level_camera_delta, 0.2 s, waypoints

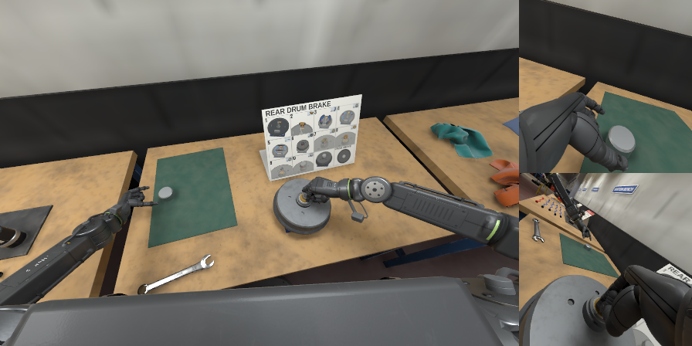R 160 526 268, -33 94 6, -85 -32 43, 0, tips 18 37 68, 16 34 102, 5 37 63, -9 34 56, -19 32 50. L -412 582 312, 61 58 54, 67 0 -74, 51, tips 12 4 104, 13 -83 105, 6 -37 62, -8 -34 56, -18 -33 50. Base. Head -3 54. Camera 650, 0 81 58, 100 0 0

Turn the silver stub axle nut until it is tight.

R490499508500500500500t501500500i499505502m500500500r500500500l501500500 L499500500500500500499t500500500i500500500m500500500r500500500l500500500 B500500500
